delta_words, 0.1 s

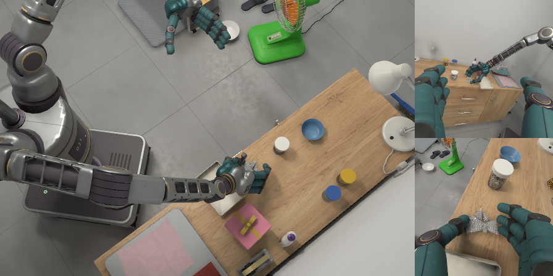R 168 1757 436, 49 76 44, 80 -19 -56, 76, tips 0 -56 232, 37 48 234, 0 48 234, -37 54 235. L -62 1444 873, 35 7 -93, -89 -30 -35, 202, tips 0 120 232, 37 -117 234, 0 -117 234, -37 -117 234. Camera 1796, -1 95 31, 100 2 0

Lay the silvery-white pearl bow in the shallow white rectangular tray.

R up 5 near 1 tipaway 0 close 10t500509498i500499499m500499499r500495498 L right 0 tipaway 0
